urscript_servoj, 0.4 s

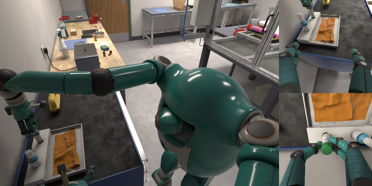R joints 117 7 117 51 77 94 69, 603 -296 105, 0 2 -100, 20 98 2, 12, tips 0 -14 144, 12 15 146, -12 15 146. L joints 80 45 -52 83 -66 61 -141, 531 -24 105, 1 -80 -61, -99 7 -11, 126, tips 0 75 145, 12 -74 146, -12 -74 147. Torso joints 481. Base. Camera 472 309 619, -42 -69 -60, -85 53 -1
servoj([2.0349, 0.1213, 2.0339, 0.8904, 1.3434, 1.6478, 1.2028]) # right
rq_move(231) # right
set_thumb([0.000, -0.014, 0.144]) # right
set_index([0.012, 0.015, 0.146]) # right
set_middle([-0.012, 0.015, 0.146]) # right
servoj([1.3925, 0.7832, -0.9133, 1.4459, -1.1507, 1.0661, -2.4670]) # left
rq_move(0) # left
set_thumb([0.000, 0.075, 0.145]) # left
set_index([0.012, -0.074, 0.146]) # left
set_middle([-0.012, -0.074, 0.147]) # left
set_torso([0.481])
set_base([0.000, 0.000, 0.0000])

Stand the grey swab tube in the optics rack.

servoj([2.0251, 0.1172, 2.0364, 0.8953, 1.3487, 1.6361, 1.1993]) # right
rq_move(255) # right
set_thumb([0.000, -0.003, 0.139]) # right
set_index([0.012, 0.005, 0.142]) # right
set_middle([-0.012, 0.005, 0.142]) # right
set_middle([-0.012, -0.074, 0.146]) # left
set_base([0.000, 0.000, -0.0001])
